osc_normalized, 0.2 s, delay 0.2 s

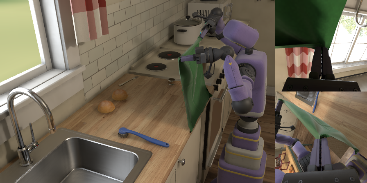R 290 30 344, 22 82 -54, 54 -56 -63, 2. L 278 385 340, 95 28 -16, -28 96 -1, 2. Camera -70 1493 759, 42 -79 -44, -90 -44 -5

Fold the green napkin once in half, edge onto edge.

[0.232, 0.004, -0.148, -0.095, -0.099, -0.112, 1.00, 0.250, 0.000, -0.150, -0.039, 0.112, 0.020, 0.99]
